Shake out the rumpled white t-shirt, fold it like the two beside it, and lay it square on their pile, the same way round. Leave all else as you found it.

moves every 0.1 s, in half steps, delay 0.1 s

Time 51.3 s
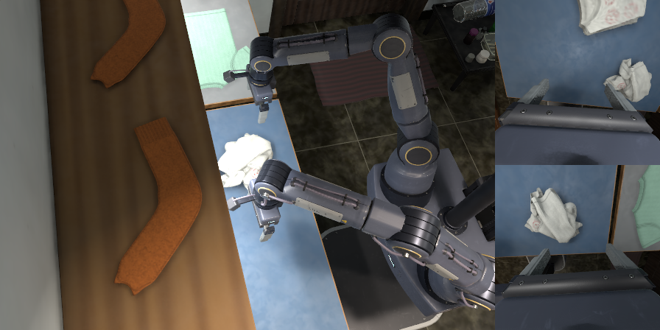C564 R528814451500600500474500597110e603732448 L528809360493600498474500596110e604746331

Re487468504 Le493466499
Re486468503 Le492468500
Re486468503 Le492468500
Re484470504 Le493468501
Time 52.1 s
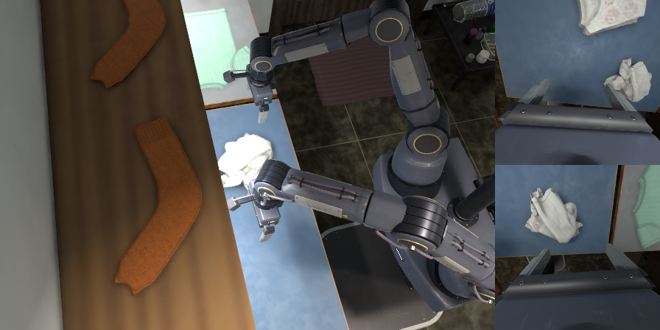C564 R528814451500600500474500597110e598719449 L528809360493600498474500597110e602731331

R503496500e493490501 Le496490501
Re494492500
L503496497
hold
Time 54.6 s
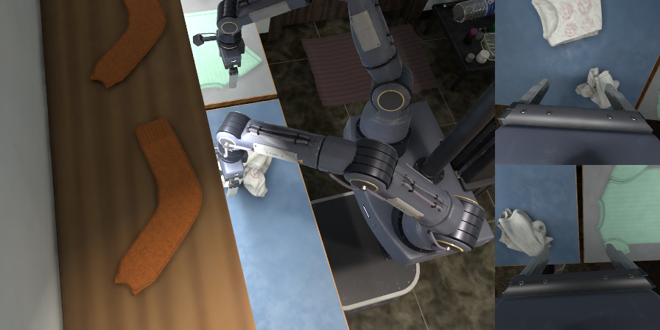C564 R507814480500600500474500596110e575716479 L506809390493600498474500596110e580728361

L518524513499522499460
L521528516500526497460
L525534517500528497460
L528534517501530499500
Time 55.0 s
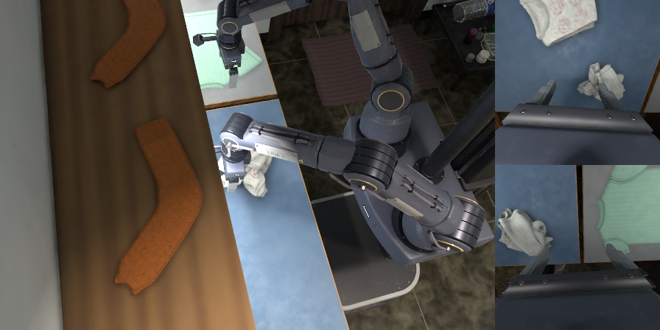C564 R507814480500600500474500596110e575716479 L509814393494600499488501599076e580729361

L527534518500530500500
L524536516499528499500
L523536517500530497500
L523536517500530497500
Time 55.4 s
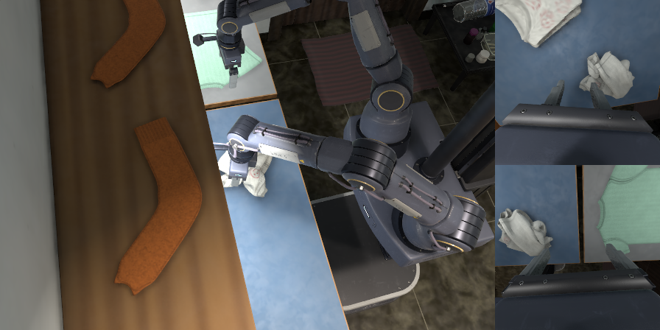C564 R507814480500600500474500596110e575716479 L515822397495600500510501599050e579730361

L523534517500528497500
L524534518500530497500
L523534517500530500500
L523534517500528500500
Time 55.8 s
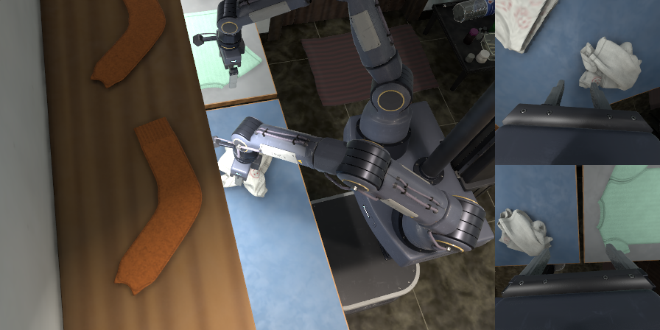C564 R507814480500600500474500596110e575716479 L519830401498600500533501594050e577733362

L524534518500528497500
L524532518500530497500
L523532517500530500500
L524530516500528500500
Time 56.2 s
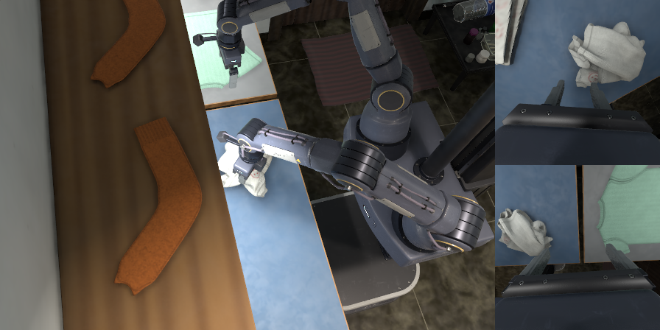C564 R507814480500600500474500596110e575716479 L524838405499600500553500585050e576736364

L520524514500522497500
L514518509500516497500
L508510503500508500500
hold
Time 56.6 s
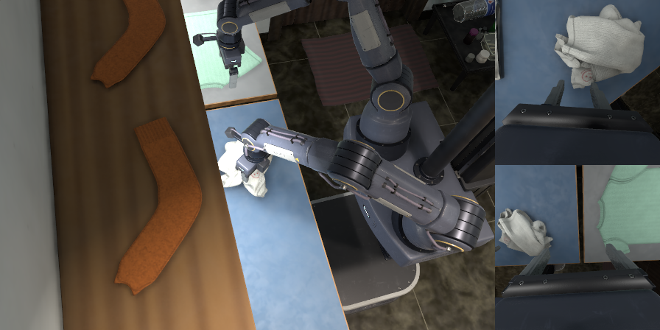C564 R507814480500600500474500596110e575716479 L527844408500600500567499574050e574739365

hold
hold
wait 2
L503496500
hold
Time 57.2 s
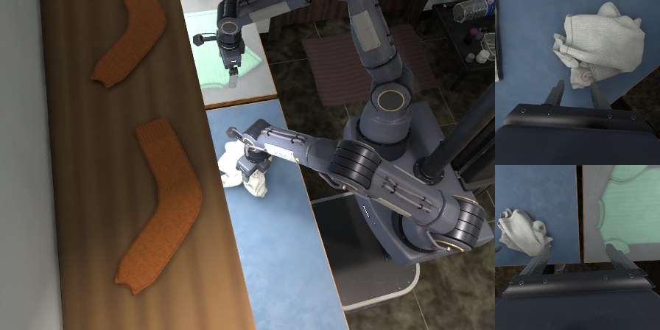C564 R507814480500600500474500596110e575716479 L527844408500600500568500573050e574739365

hold
L503498497
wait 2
L500508497500500500488
L499518496
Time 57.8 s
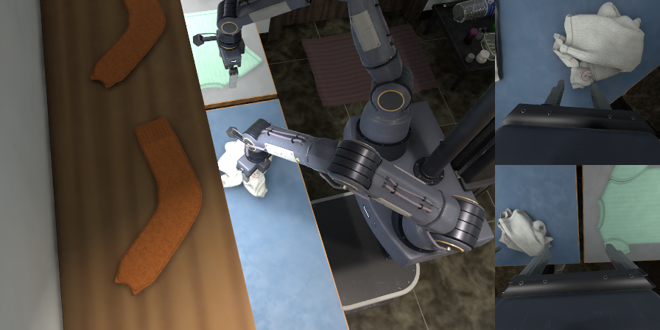C564 R507814480500600500474500596110e575716479 L528844408500600500568500573050e574738365

L496526493
L496532493
L497538494
L499538496
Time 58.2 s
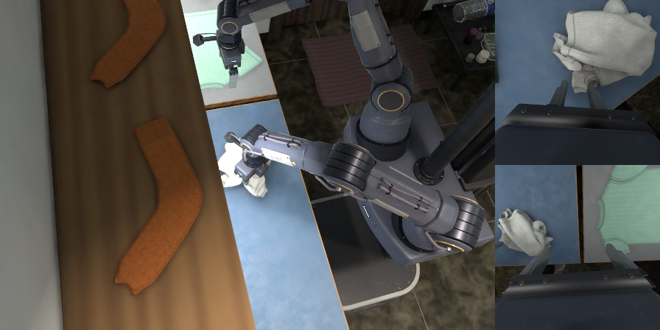C564 R507814480500600500474500596110e575716479 L526851407500600500568500573038e572742366

L500538497
L501540499
L501542499
L501538499
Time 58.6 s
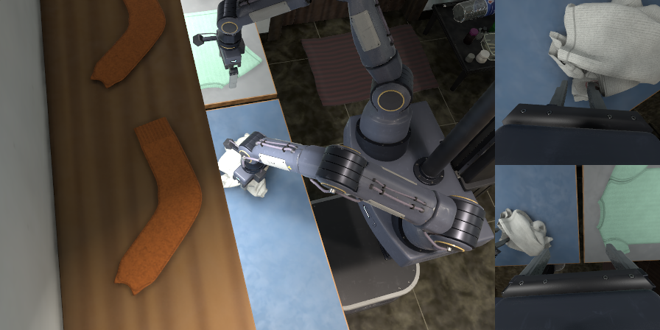C564 R507814480500600500474500596110e575716479 L526860407500600500568500573038e570748367

L501532499
L503522500
L504512499
L503510497
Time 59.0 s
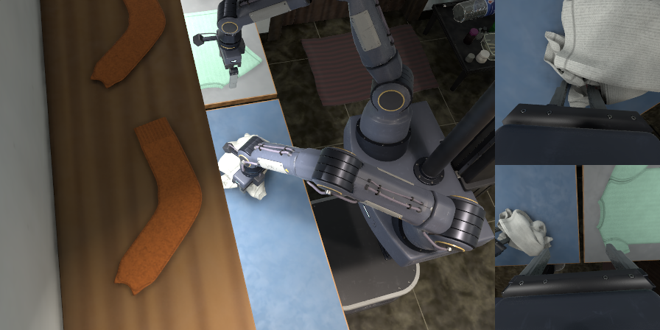C564 R507814480500600500474500596110e575716479 L526865407500600501568499573038e569753368

hold
hold
hold
L504510499499500501497
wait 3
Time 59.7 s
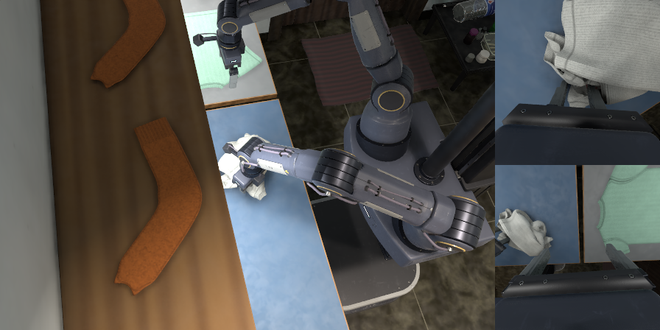C564 R507814480500600500474500596110e575716479 L526865407500600501568499573038e568753368

L503510497497500500497
hold
R501498499 L501510496497500503497
hold
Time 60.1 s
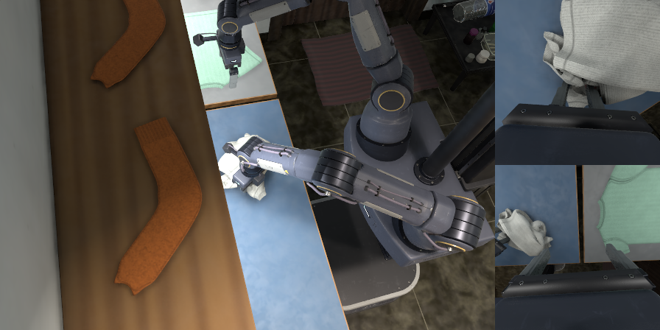C564 R507814480500600500474500596110e575716479 L526865407501600501568498573034e568753368

L501508496499500501497
hold
L503510494496500501497
hold
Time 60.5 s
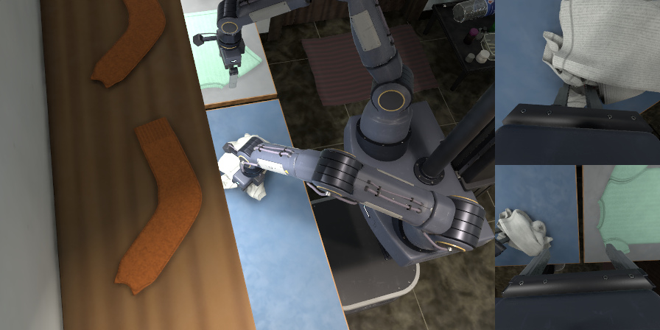C564 R507814480500600500474500596110e575716479 L526865408501600502568498573029e568753368

L501508493497500503497
hold
L503510494497500500497
hold
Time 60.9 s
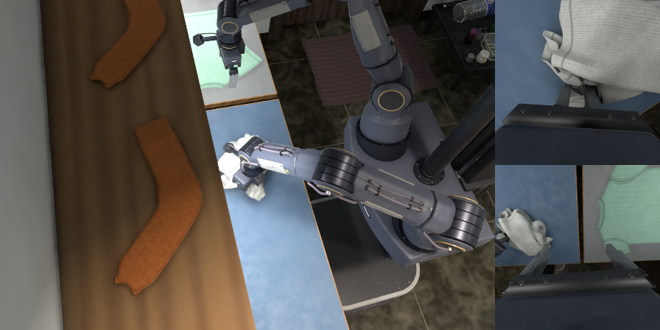C564 R507814480500600500474500596110e575716479 L526865408500600502568499573025e568753368

L503510494497500500497
hold
L503510494499500501497
hold
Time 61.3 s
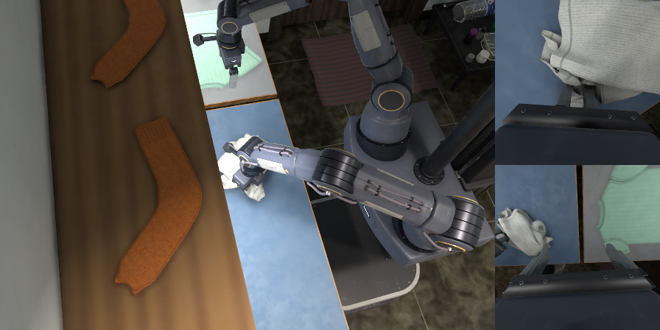C564 R507814480500600500474500596110e575716479 L526865408501600501568498573020e568753368

L501510493496500501497
hold
L503510494497500500497
hold
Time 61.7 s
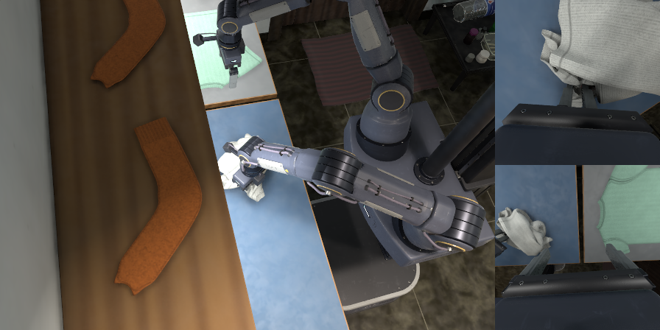C564 R507814480500600500474500596110e575716479 L526865408500600501568499573016e568753368

L503510494499500501497
hold
L503510494497500500497
hold
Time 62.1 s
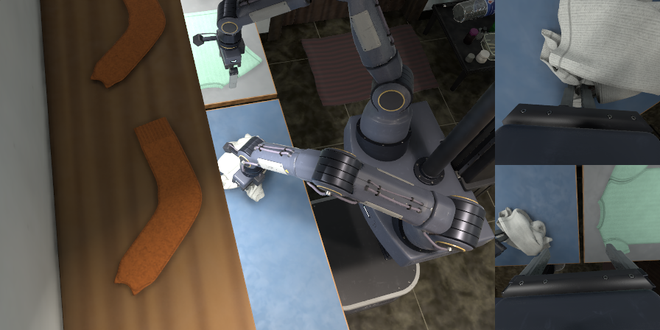C564 R507814480500600500474500596110e575716479 L526865408500600502568499573013e568753368

hold
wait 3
L503508494499500501495
L503508494499500501495
L503510494497498500495
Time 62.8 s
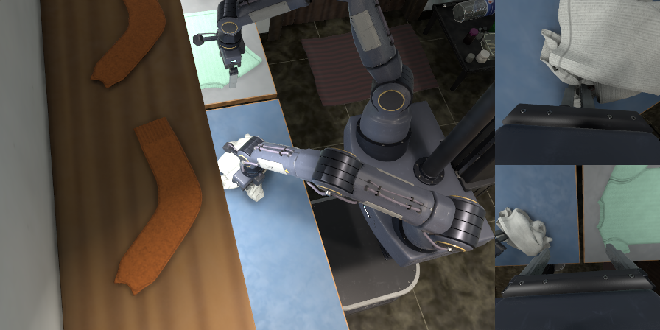C564 R507814480500600500474500596110e575716479 L526865408500600502568499573011e568753368

hold
hold
hold
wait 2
L503508494499502501490
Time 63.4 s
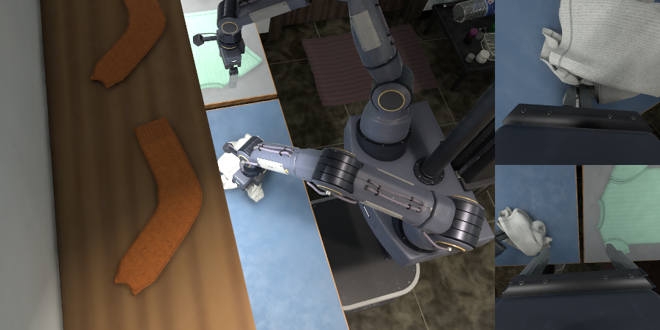C564 R507814480500600500474500596110e575716479 L526865408501600501568499574005e568753368

hold
hold
R507500496500496500500 L504498496497496500500
R511500492499492501500 L504484493497494500500
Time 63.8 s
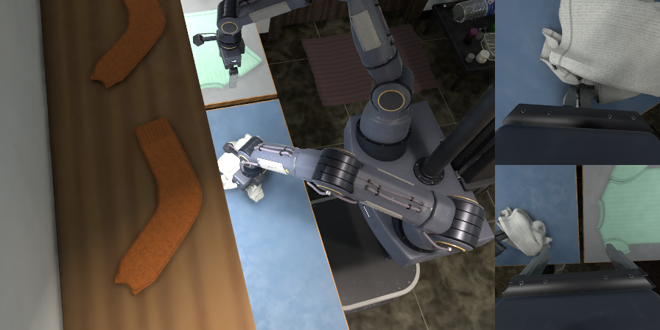C564 R507814480500600500473500596110e575716479 L526865407500600501568499573004e568753368

R516500487499488504500 L501468493497492500500
R520500486499484504500 L501452493499490501500
R521502485497482503500 L499448490499486501500
R523502483497480503500 L494448486500482500500
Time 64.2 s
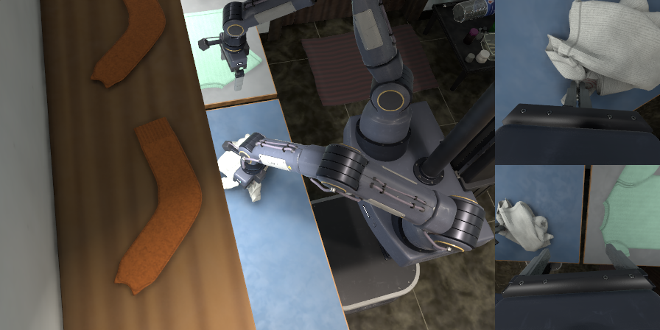C564 R510815478498600498463501593110e577715479 L525857406499600499563501578004e570748368

R523502483497480503500 L494456480499478499500
R524502485497482503500 L493462473500472500500
R524502485497482506500 L493464473500470500500
R523502483497482506500 L493466473500470500500
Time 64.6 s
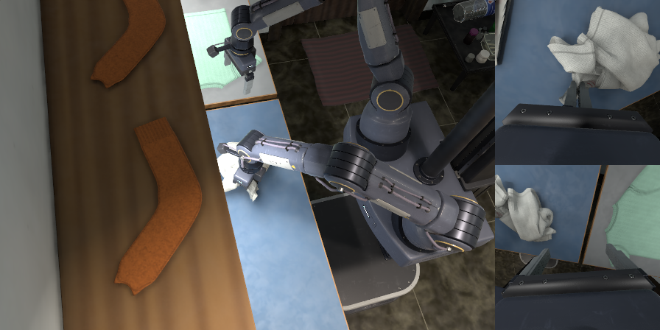C564 R515816475496600496450502587110e581713480 L524848401500600499547501588004e573741365

R523502483497482503500 L493466473500470500500
R524502485497482503500 L490466473500472500500
R524502485497482503500 L489466475500472500500
R523502483499482504500 L490464473500470500500
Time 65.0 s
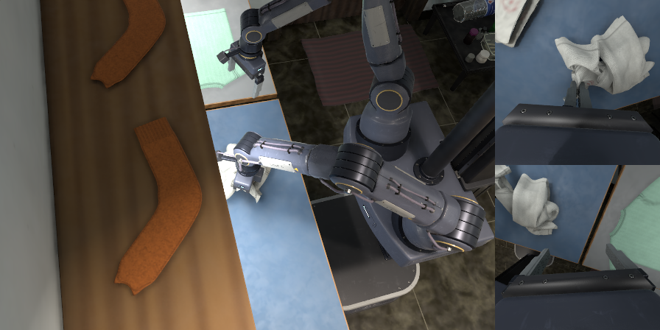C564 R519817472494600493438502579110e585711480 L521841396500600499527501596004e575737363

R523502483499482504500 L490464473500470500500
R523504483497482503500 L490464473500470500500
R521504485497482503500 L490466473500470500500
R521502485497482503500 L492466475500472500500
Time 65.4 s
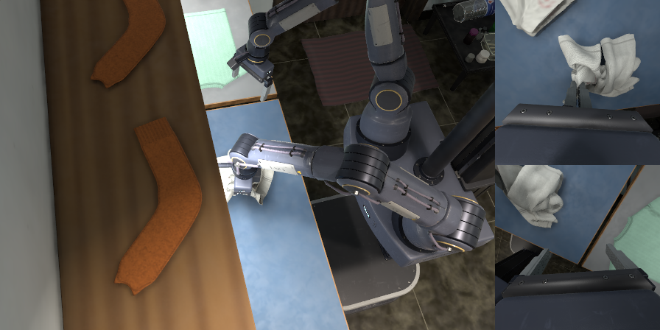C564 R524818468493599490428502569110e588709480 L519833390501600499503501600004e577733360

R523502483497482503500 L493466473500472500500
R523502483497482503500 L492464472500470500500
R521502485497482506500 L492464472500470500500
R521502485497482506500 L493464473500472500500
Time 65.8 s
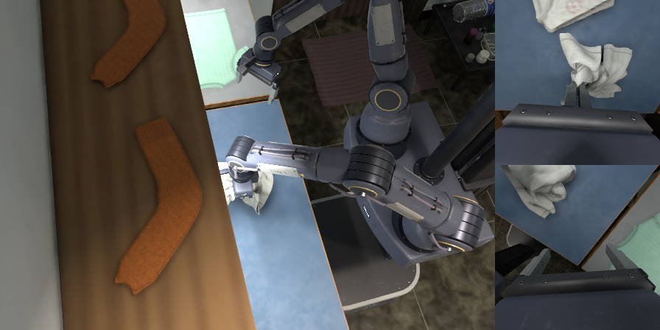C564 R528819465492599487419501559110e591708481 L516826384501600499482501598004e579729358

R520502486497486503500 L496470479500478500500
R516502490499490501500 L497480486499484501500
R509500494500494500500 L497490492499490501500
hold
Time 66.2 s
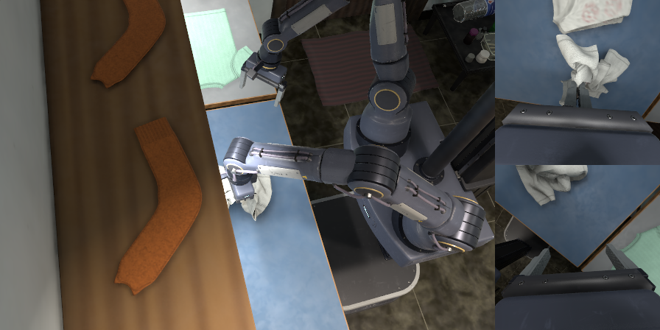C564 R531820463491598485414500550110e593708481 L515821381501600499467501594004e580727356

R501498499
hold
hold
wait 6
R504500487500500500460 L503502489500494500500
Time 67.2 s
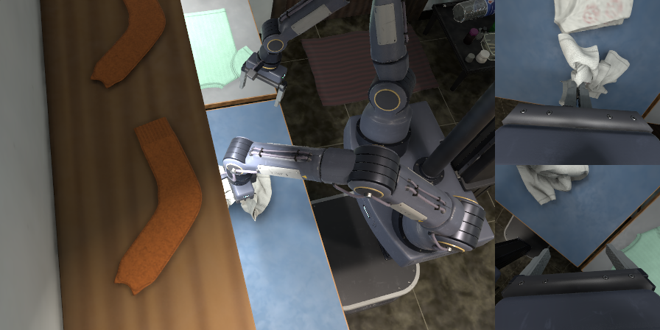C564 R531819463492598485413500550110e593708481 L515821380501600499466501594004e580727357

R507502476503500500460 L504508479500490500500
R509504463503498500460 L504514467501484501500
R510506453503498497460 L506520460501478501500
R510506448503498497460 L507524456500476500500
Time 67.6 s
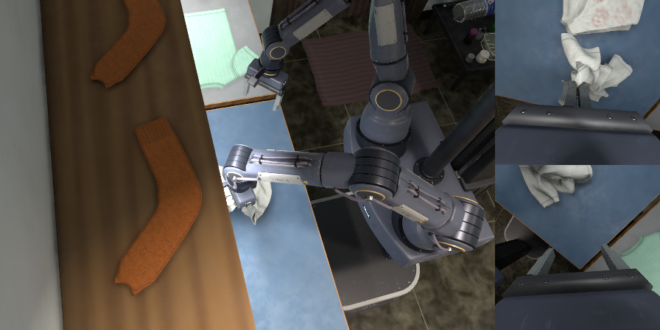C564 R532820457492599486413500549084e592707480 L515823375501600499457501590004e580727355

R510506448504500499468 L507526456500476500500
R510506448504500499500 L506524458500478500500
R511508446504498499500 L507524456500478500500
R513508448 L507522456500476500500
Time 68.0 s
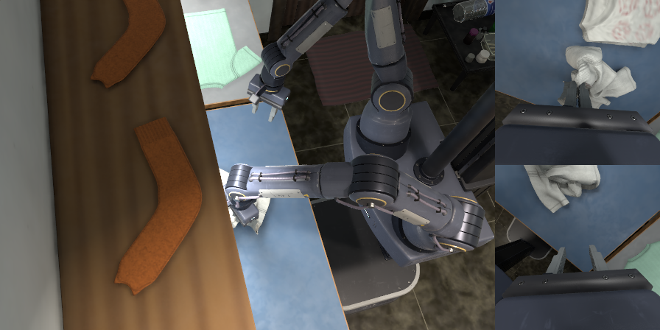C564 R534822445494599489413500549045e588708477 L516829366501600500442501582004e580727351

R513508448503498497500 L507522456500476500500
R513506448 L506524458500478500500
R511506449504500499500 L507526462500480500500
R511506449504500499500 L510530468500482500500
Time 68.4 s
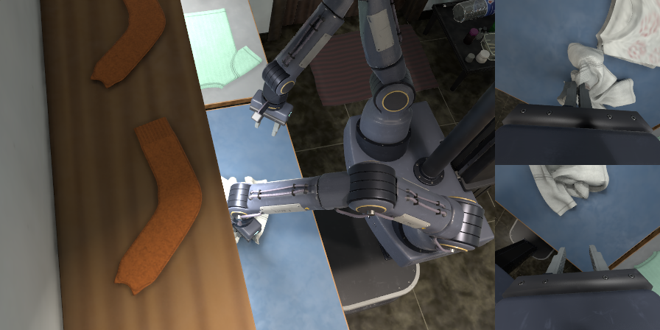C564 R536824434496600491412500548045e583709473 L517835357501600500429501570004e579728348

R511506449504498499500 L509534475500484500500
R511506452 L509538477499486501500
R509506452503498497500 L509540477499488501500
R510506451503498497500 L509540475500488500500
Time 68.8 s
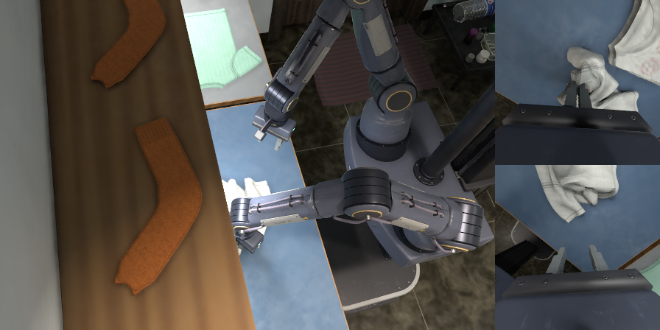C564 R539826423497600495412500547045e577710467 L519843351501600499421501562004e577731347

R511506449504500499500 L509540475500488500500
R511506449504500499500 L509540475501486501500
R513508451 L509540475501486501500
R511508452501498499500e473514470 L507538476500488500500
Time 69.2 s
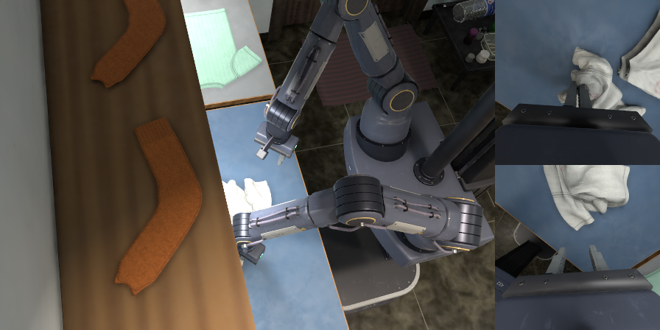C564 R540828412499600498411500546045e572711459 L520852346501600500416501554004e574736344

R511508452503498497500e473516467 L507538476500488500500
R509506460e479512470 L507532482499488501500
R507502470503500500500e486508477 L504522487499492501500
R504500484e492506486 L504512496
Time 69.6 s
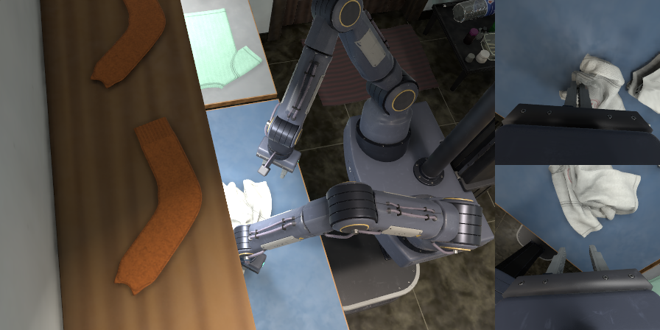C564 R542829403500600500411500546045e567714452 L521860342501600500411501546004e571740342

L503502497
hold
R503498500
hold
hold
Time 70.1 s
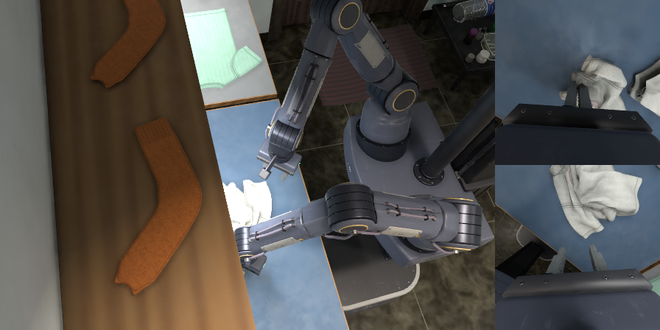C564 R543829402500600500411500546045e566714451 L522861341501600500411501546004e571741342

hold
R500500500
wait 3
L501500501500498500536
hold
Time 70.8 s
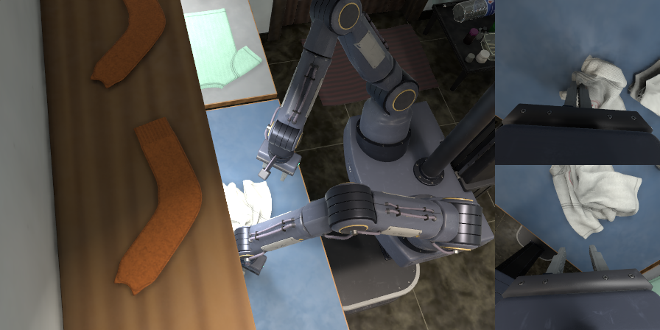C564 R542830402500600500411500546045e566714451 L522861341501600500411501546004e571741342

L501498499500500500500
hold
hold
hold
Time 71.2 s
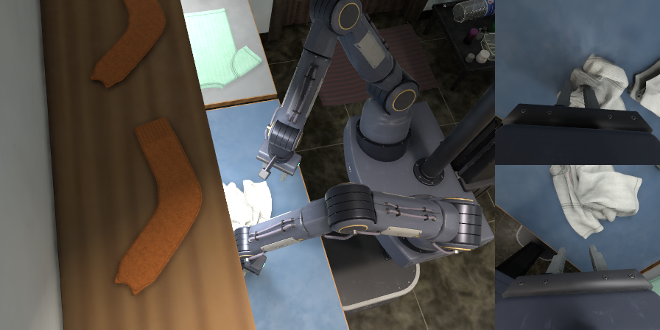C564 R542830402500600500411500546045e566714451 L521861341501600500411501546030e571741342

hold
hold
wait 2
L501486501500500500505
L501474501
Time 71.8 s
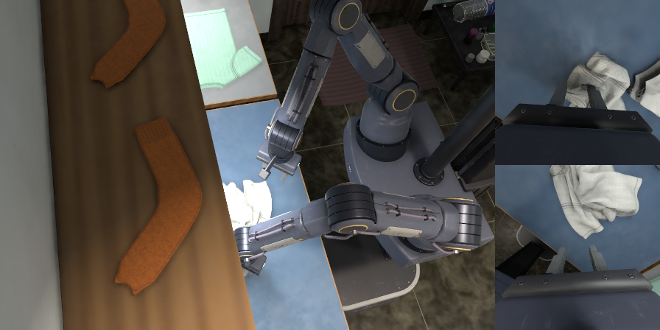C564 R542830402500600500411500546045e566714451 L521861341501600500411501546040e571741342

L503460500
L501450496
L493448487e516476482
L487450479e511484477
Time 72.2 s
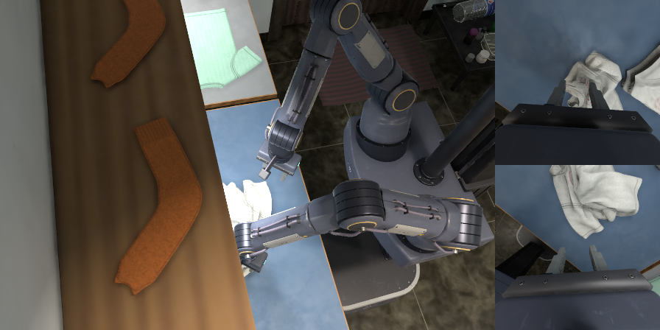C564 R542830402500600500411500546045e566714451 L521851341501600500411501546045e574736342

L486454472e510488482
L489458472
L492464477
L493474484
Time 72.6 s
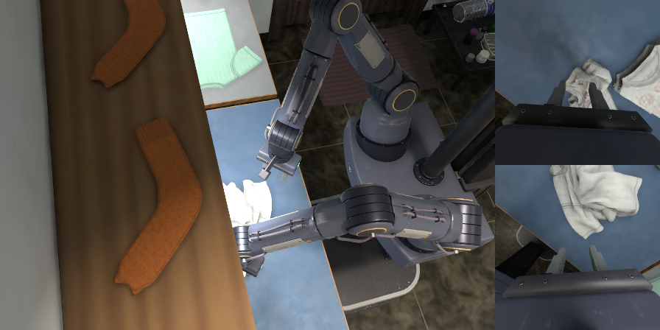C564 R542830402500600500411500546045e566714451 L518842335501600500411501546045e577732338

L497486492
hold
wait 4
L503500503
hold
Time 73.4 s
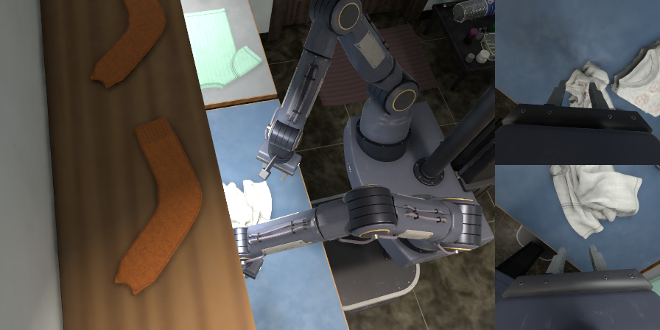C564 R542830402500600500411500546045e566714451 L517839333501600500411501546045e578731337

hold
hold
R500506494500498500500 L501504501500506500500
R500514486500496500500 L503508503500512500500
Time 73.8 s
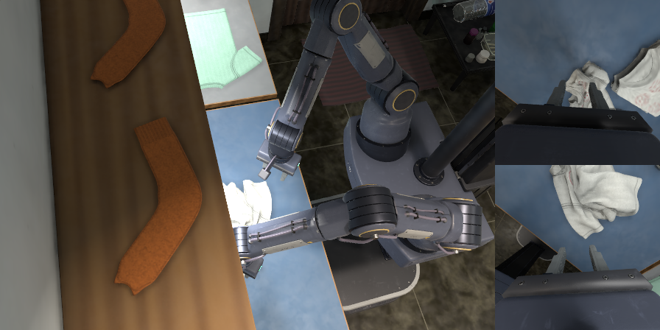C564 R542830402500600500411500546045e566714451 L517840334501600500411501546045e578731337

R499522479500496500500 L504514501500518500500
R497528472500496500500 L506520503500522500500
R497532469500494500500 L507522504500524500500
R499532467500494500500 L507522504500526500500
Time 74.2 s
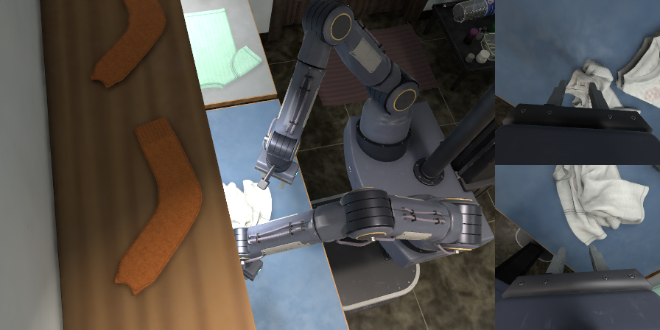C564 R541835396500600500409500542045e562718446 L518844334501600500419501558045e577733336

R497532466499494501500 L506520506501526501500
R499532467499494501500 L504520504501524501500
R499532467500494500500 L506520503500526500500
R499532467500494500500 L506520503500526500500
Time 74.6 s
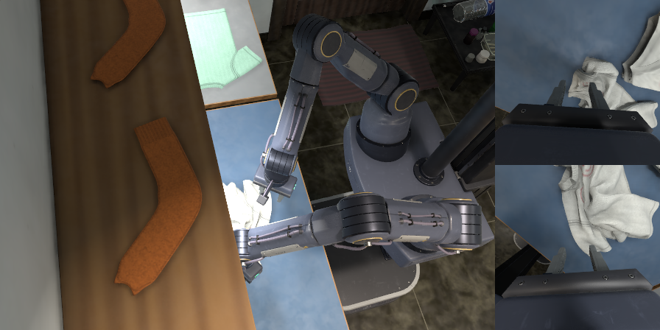C564 R541843389500600500408500538045e557723438 L519848335501600500432501573045e575735335

R496532467 L507520504500526500500
R497534469499496501500 L507520504500524500500
R499534470500494500500 L504522504500520500500
R499536470500494500500 L506526503500516500500
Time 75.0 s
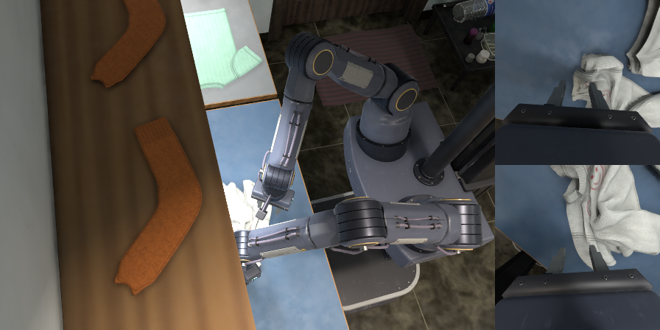C564 R540850382500600500406500535045e553730430 L520853336501600500447501585045e574738333

R500538480 L504532501500510500500
R503542494 L504536499
R504544501 L503538500
R503542503 L501538499
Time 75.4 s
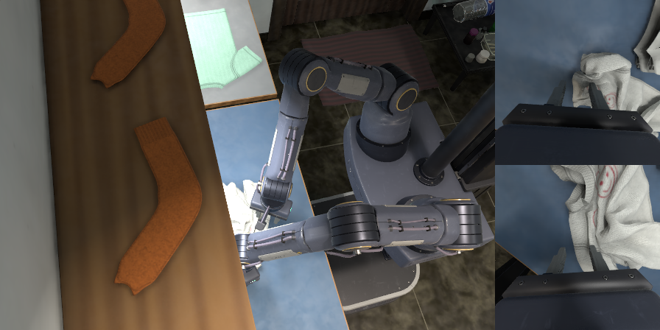C564 R540859379500600500406500533045e550736424 L520861336501600500452501588045e572742333

R501534501 L500530500
R501524501 L501520501
R501512501
L503510503
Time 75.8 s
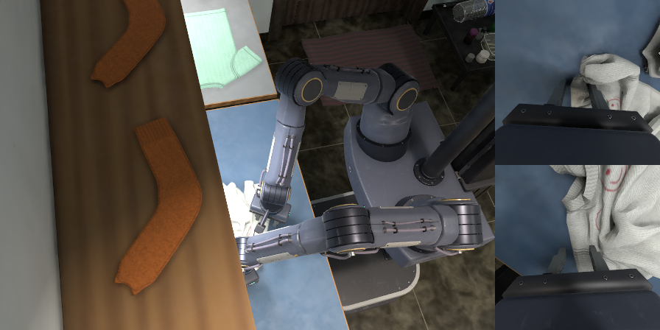C564 R540866379500600500406500533045e548741420 L520866336501600500452501588044e570747333

hold
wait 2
R501502501500498500497 L504510501499500499497
hold
hold
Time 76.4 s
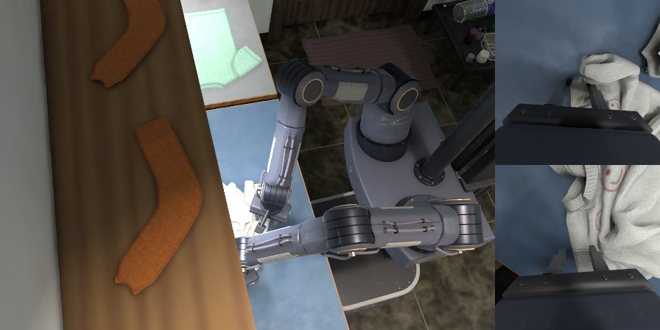C564 R540866379499600500405499533045e549741420 L520866336500600500452500588044e570747333

hold
L504508499499500499497
R503502500500500497497
L506510497497500497497
